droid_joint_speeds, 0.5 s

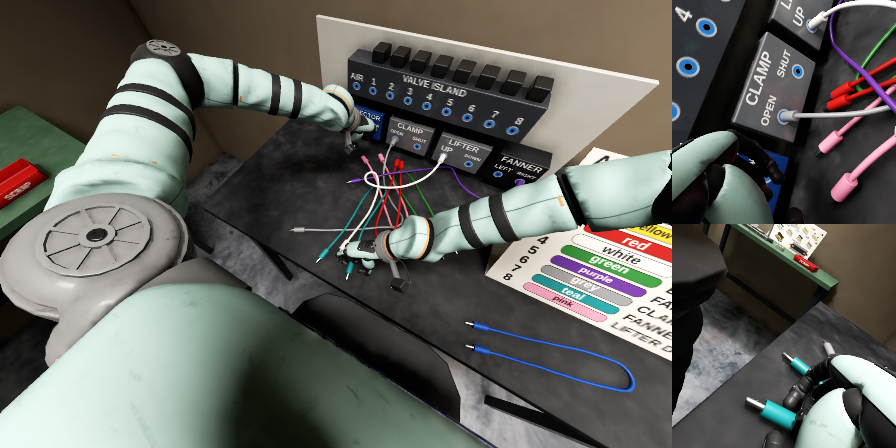R joints 104 16 -120 106 -9 -1 116, 259 109 5, -26 5 -96, -3 100 6, 13, tips 14 21 90, 14 58 92, 5 37 62. L joints 80 65 -92 94 60 -41 52, 594 259 67, 17 21 -96, -88 47 -5, 14, tips 14 -20 90, 14 -59 91, 6 -36 62. Torso joints 276. Base. Head 30 56. Camera 101 37 536, 40 28 -87, 50 -87 -5

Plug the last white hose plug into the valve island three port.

[0.14, -0.01, 0.04, -0.05, 0.10, 0.07, 0.06, 0.84, 0.000, 0.000, 0.000, 0.000, 0.000, 0.000, 0.000, 0.000, 0.000, 0.00, 0.00, 0.00, 0.00, 0.00, 0.00, 0.00, 0.82, 0.000, 0.000, 0.000, 0.000, 0.000, 0.000, 0.000, 0.000, 0.000, 0.000, 0.000, 0.000, 0.000, 0.00, 0.00]
